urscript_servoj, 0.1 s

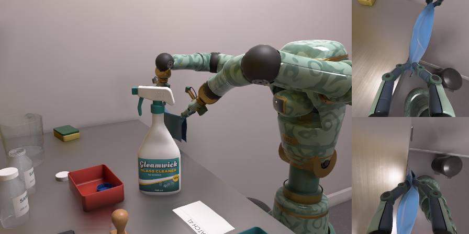R joints 106 92 -96 108 -101 96 5, 314 -434 108, 4 -21 -98, -98 -18 0, 0, tips 0 -4 97, 0 7 97. L joints 110 -10 -109 100 -126 33 -23, 305 -258 108, 23 -70 -67, -95 -31 0, 0, tips 0 7 98, 0 -4 98. Torso joints 362. Camera 783 628 405, -43 -86 -28, -89 45 -1
servoj([1.8479, 1.6109, -1.6799, 1.8917, -1.7646, 1.6719, 0.0814]) # right
rq_move(255) # right
set_thumb([0.000, -0.004, 0.097]) # right
set_index([0.000, 0.007, 0.097]) # right
servoj([1.9280, -0.1728, -1.9036, 1.7513, -2.2001, 0.5812, -0.4040]) # left
rq_move(254) # left
set_thumb([0.000, 0.007, 0.098]) # left
set_index([0.000, -0.004, 0.098]) # left
set_torso([0.362])

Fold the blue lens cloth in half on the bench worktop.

rq_move(254) # right
set_thumb([0.000, 0.014, 0.086]) # right
set_index([0.000, -0.018, 0.082]) # right
rq_move(255) # left
set_thumb([0.000, -0.014, 0.086]) # left
set_index([0.000, 0.021, 0.080]) # left
